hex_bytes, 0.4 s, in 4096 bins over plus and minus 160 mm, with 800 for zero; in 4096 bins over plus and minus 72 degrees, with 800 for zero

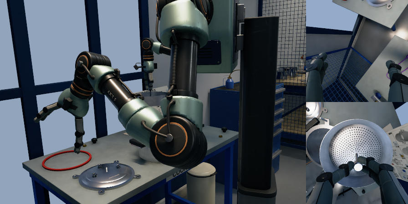R -28 225 1489, 0 100 0, -25 0 97, 10, tips 0 -14 145, 12 9 146, -12 16 147. L -285 237 756, -54 81 20, 76 58 -28, 126, tips 0 75 145, 12 -74 147, -12 -74 147. Base. Camera 556, -1 20 98, 100 4 0

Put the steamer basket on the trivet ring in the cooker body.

7E882A938806800807FEF80080080080080C8088007F47F48127FF7FB7FD7FE8020008008008008008008008008008008047FD800
